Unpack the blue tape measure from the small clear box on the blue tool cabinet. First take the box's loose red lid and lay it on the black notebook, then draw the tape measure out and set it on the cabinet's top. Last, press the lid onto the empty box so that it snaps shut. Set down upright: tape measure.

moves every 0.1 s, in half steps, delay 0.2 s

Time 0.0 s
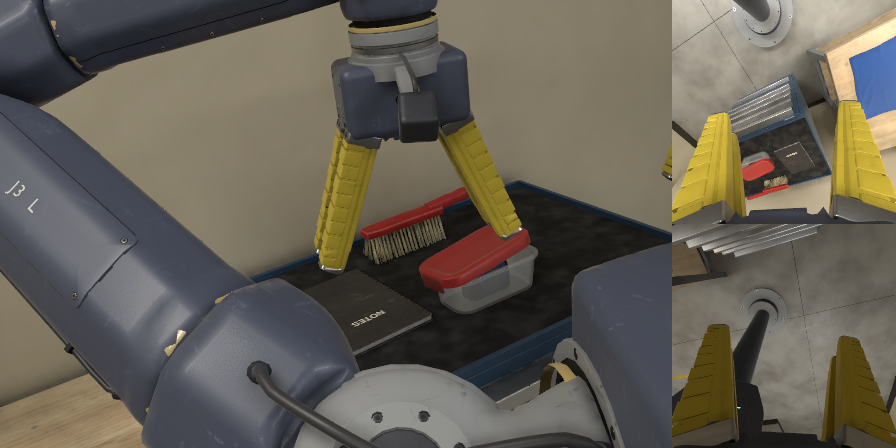C523 R591572413500600500599500515110e673537408 L508564382500600500401500485110e423522383

hold
L504508517498492500500
L510518547498478500500
L518532576496466499500
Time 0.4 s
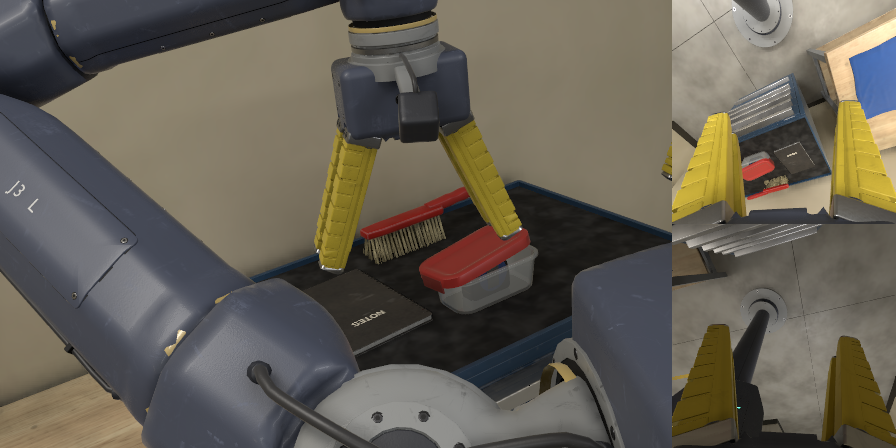C523 R591572413500600500599500515110e673537408 L508564382500600500401500484110e423522383

L520540593496456499500
L524544604497452497500
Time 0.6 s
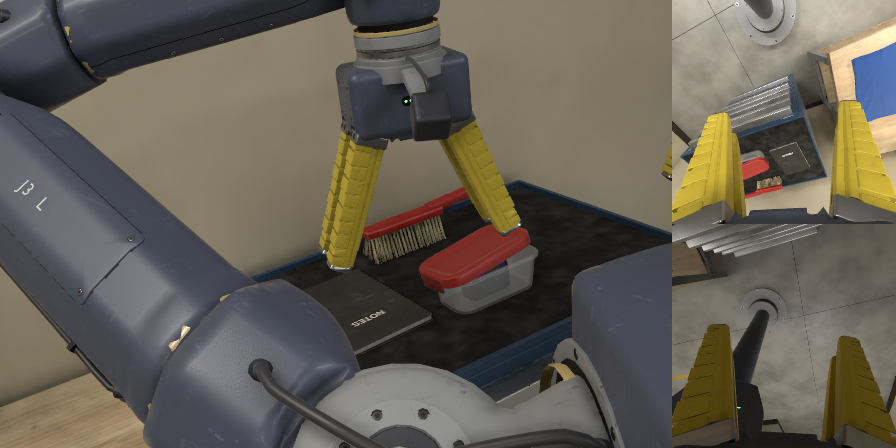C523 R591572413500600500599500515110e673537408 L509567388500600499403500475110e424523384

L524546610497450497500
L524544612497450497500
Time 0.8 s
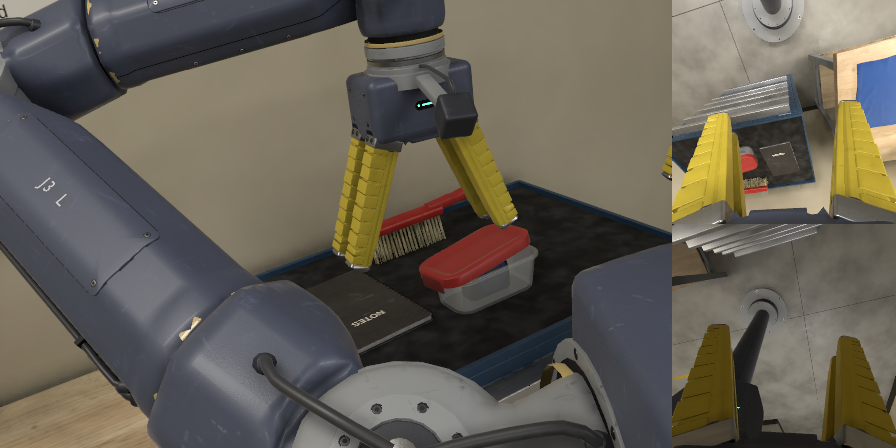C523 R591572413500600500599500515110e673537408 L512571397501600497408500460110e426526388

L522542612496450499500
L524540612498450500500
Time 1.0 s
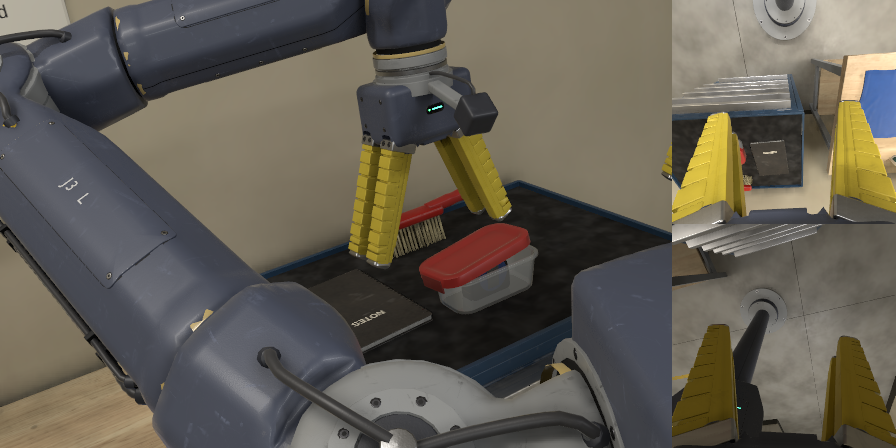C523 R591572413500600500599500515110e673537408 L515577412503600494419499441110e430532395

L526544610498450498500
L526544610498450498500
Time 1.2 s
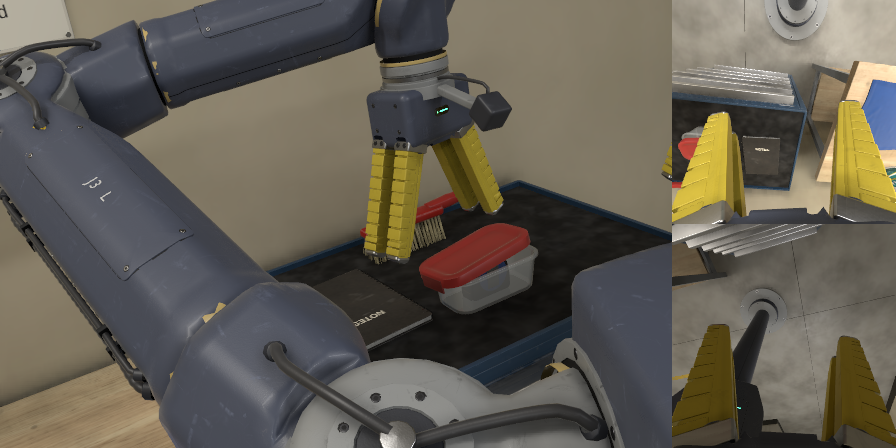C523 R591572413500600500599500515110e673537408 L516580420504600493428498431110e432533397

L526542610498450498500
L529540609498450498500
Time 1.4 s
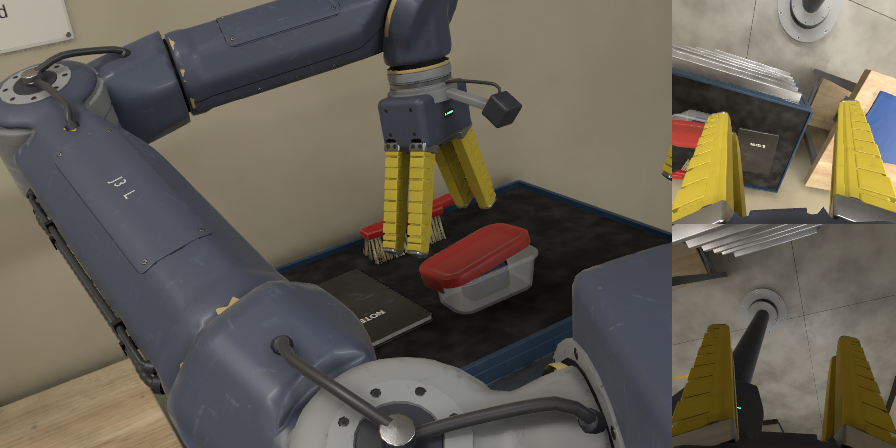C523 R591572413500600500599500515110e673537408 L519584431506600492441497419110e436536401

L529542609498450498500
L526544610498450498500
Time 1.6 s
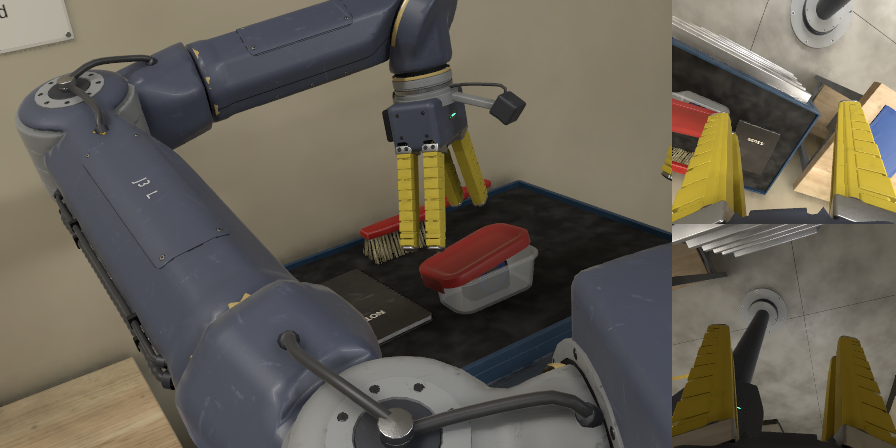C523 R591572413500600500599500515110e673537408 L522589442508599492456496410110e440540406

L524544610496450499500
L527544609496450499500
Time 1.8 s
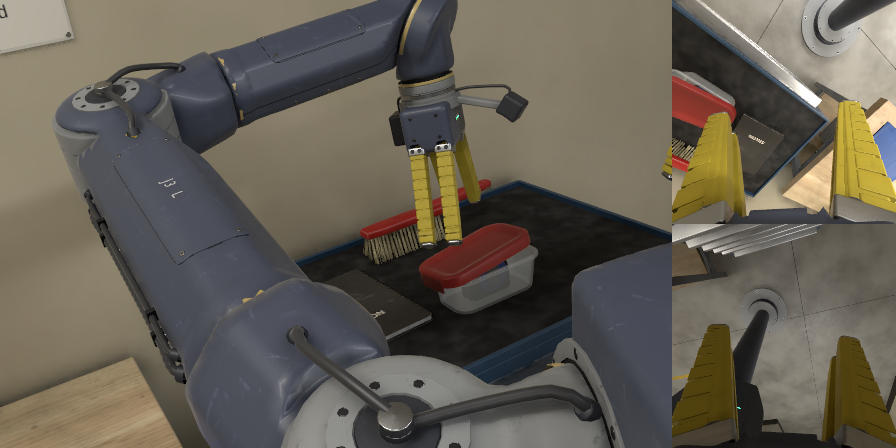C523 R591572413500600500599500515110e673537408 L525593453510599492473495404110e446543410

L527544609498450498500
L527542609498450498500
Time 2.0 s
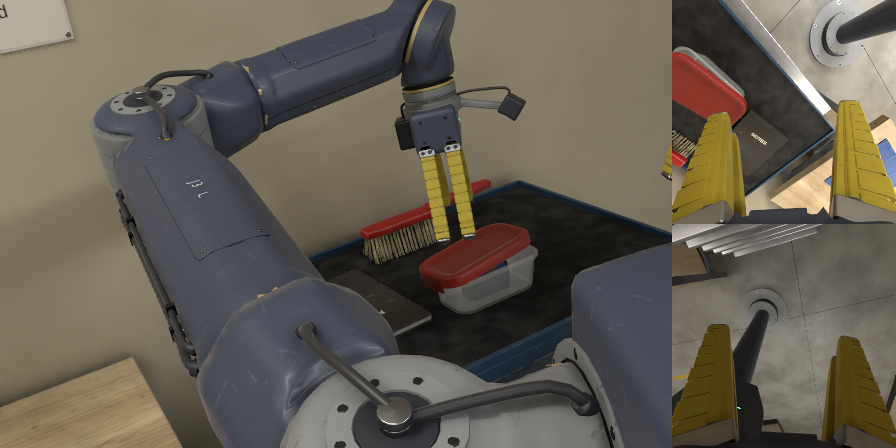C523 R591572413500600500599500515110e673537408 L527597464511599491490492401110e452546414

L524540610498450498500
L525540606498452500500
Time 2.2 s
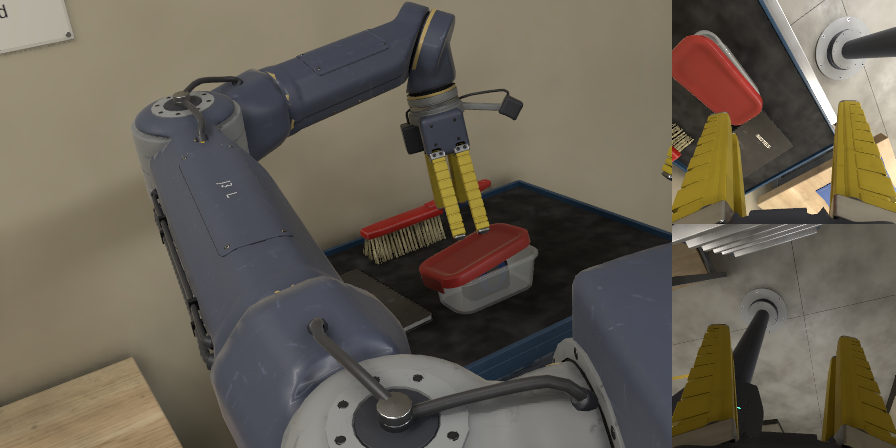C523 R591572413500600500599500515110e673537408 L530602475514599492507490401110e459549418

L525540600500456500500
L522534583500462500500
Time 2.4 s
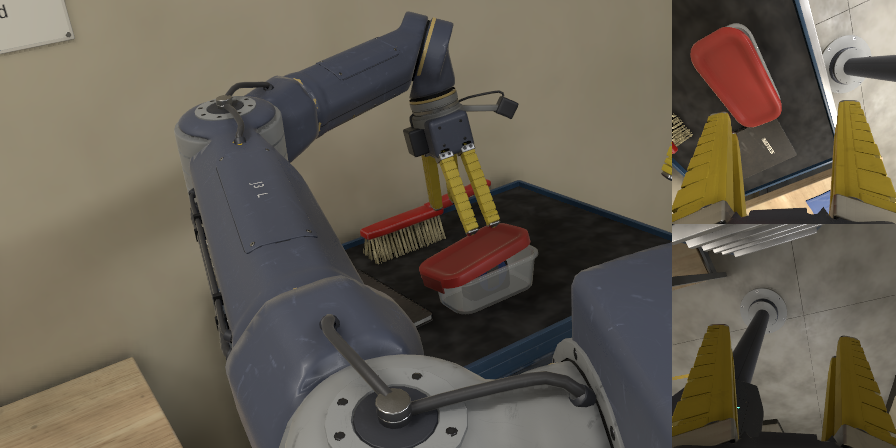C523 R591572413500600500599500515110e673537408 L532606486516598492524488404110e468553422

L518526564500470498500
L510516537502482498500
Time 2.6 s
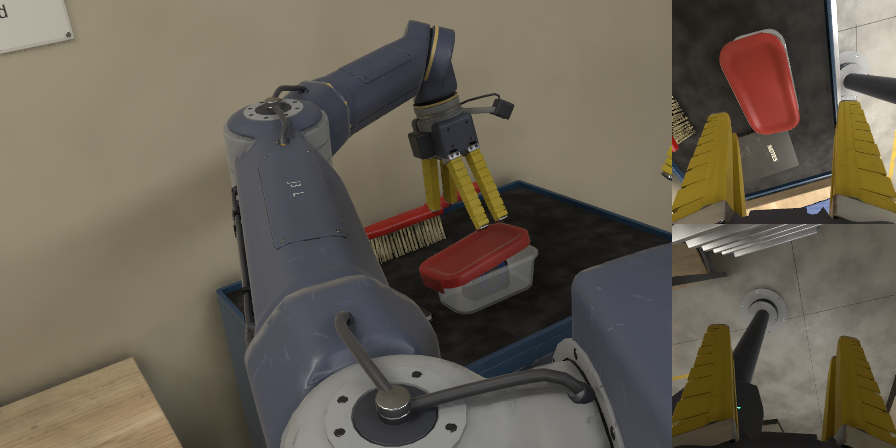C523 R591572413500600500599500515110e673537408 L534610496517598493538487409110e479556425

L504508517
L501500506
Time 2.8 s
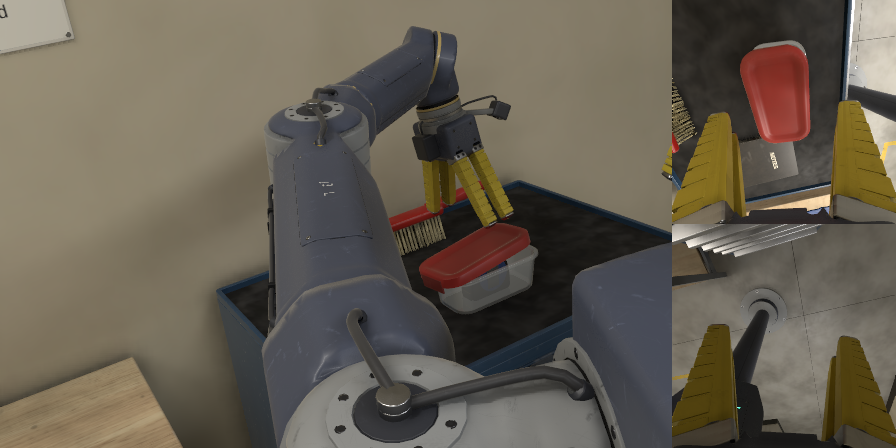C523 R591572413500600500599500515110e673537408 L536613501518598494547486413110e488558426

hold
hold
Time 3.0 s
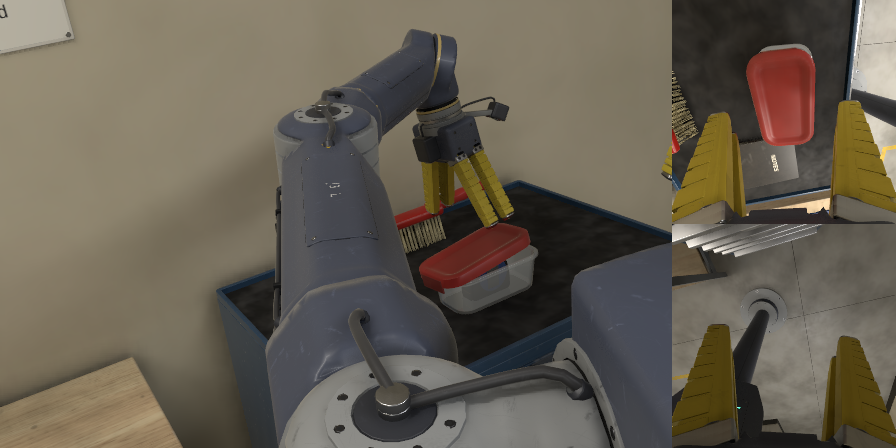C523 R591572413500600500599500515110e673537408 L536613503518598495548487413110e491559427

L500498500500500500500
L500504500
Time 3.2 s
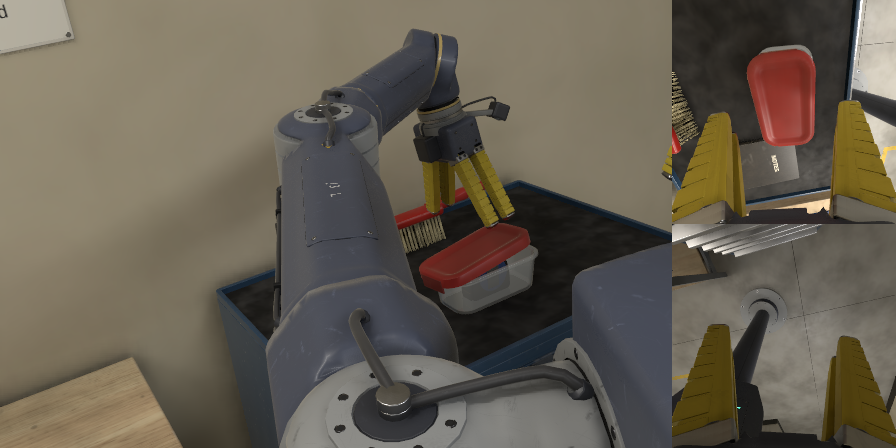C523 R591572413500600500599500515110e673537408 L536613503518598496548487413110e491559427

L497530493
L494554488
L494562488
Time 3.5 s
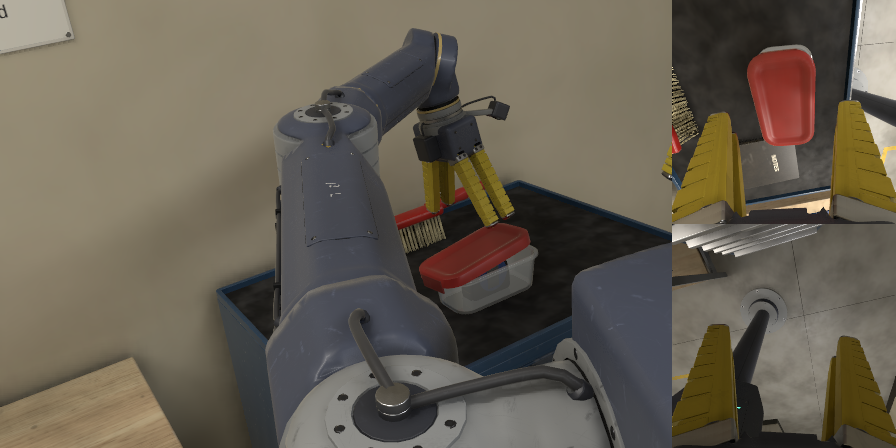C523 R591572413500600500599500515110e673537408 L536613503518598495548487413110e491559427

L500554492500500500491
L506548493
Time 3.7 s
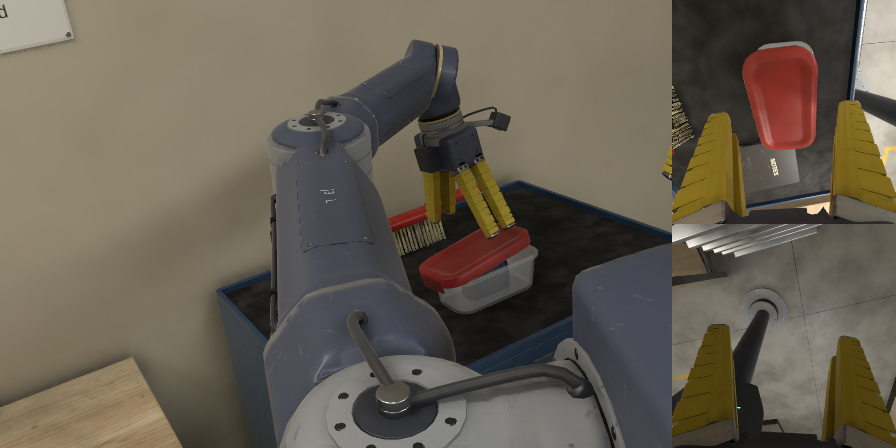C523 R591572413500600500599500515110e673537408 L536618501518598495548487413110e488562426

L505540497
L504522499
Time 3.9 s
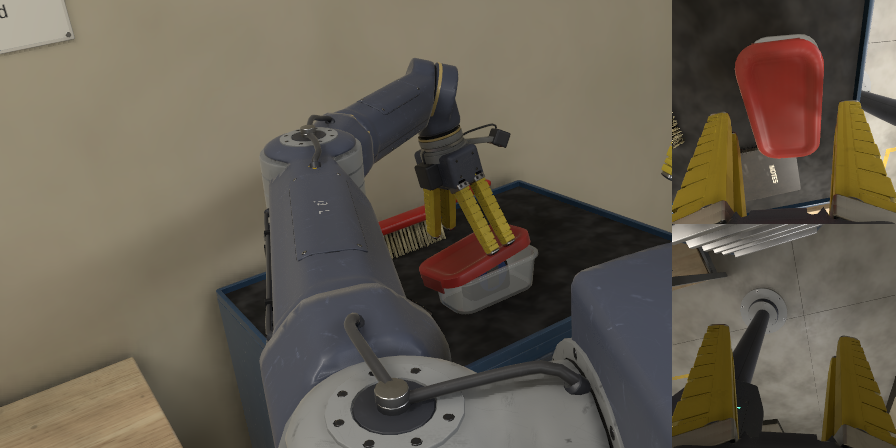C523 R591572413500600500599500515110e673537408 L536624501518598495548487413110e486565426

hold
L500498500
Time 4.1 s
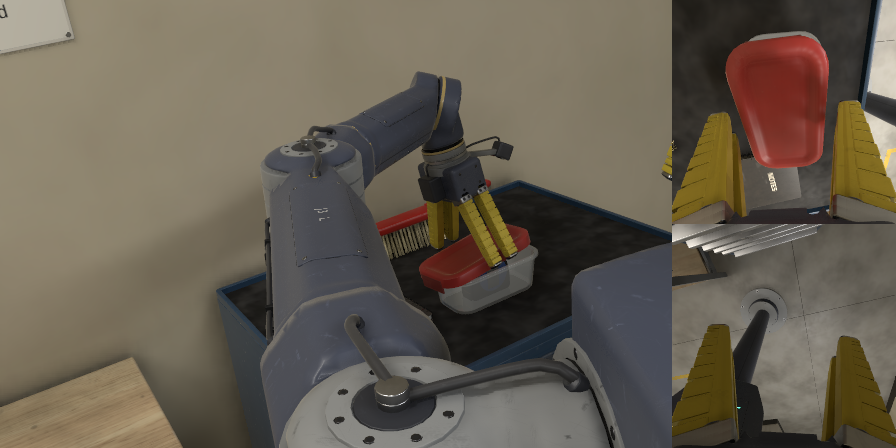C523 R591572413500600500599500515110e673537408 L536628500518598495548487413107e486568426

L498500502500498500476
hold
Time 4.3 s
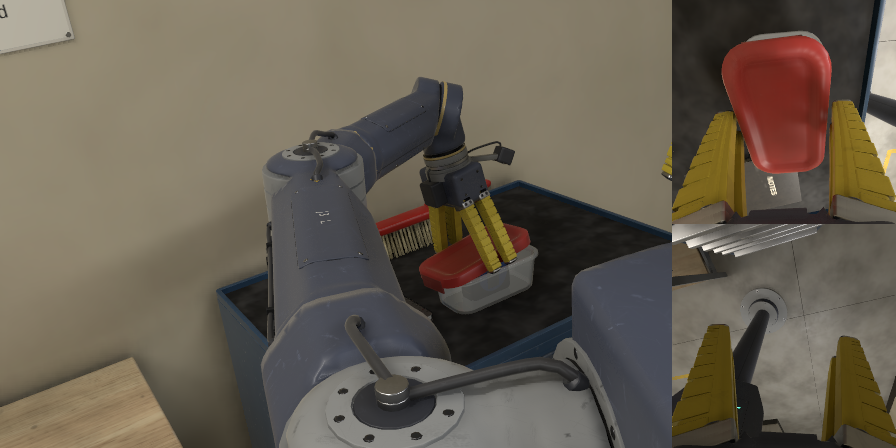C523 R591572413500600500599500515110e673537408 L537629500518598495548487413101e486568426

L500500500500500500500
hold
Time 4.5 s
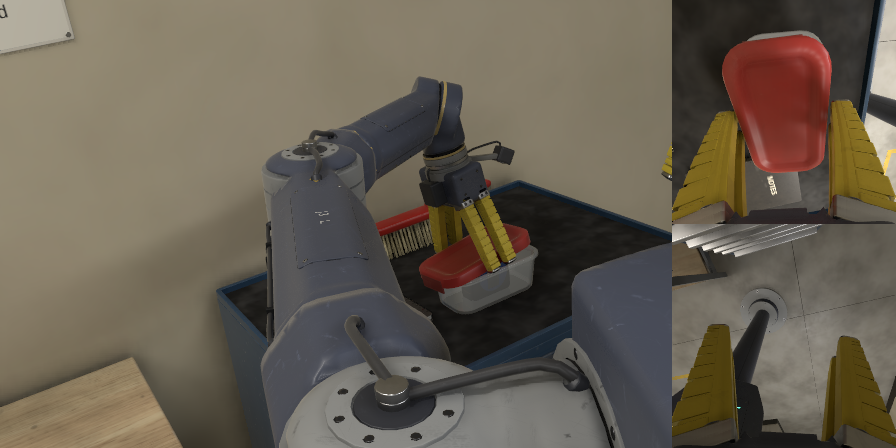C523 R591572413500600500599500515110e673537408 L536629500518598495548487413096e486568426

hold
hold
